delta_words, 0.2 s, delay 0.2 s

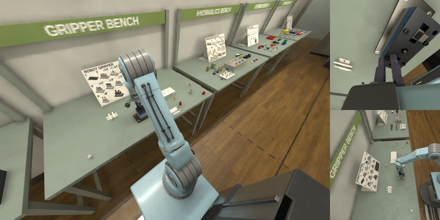R -196 567 575, 0 100 0, 98 0 -22, 12. Base. Camera 664, 0 73 68, 100 0 0

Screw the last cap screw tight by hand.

R right 2 near 4 ccw 53 open 1 B500500500
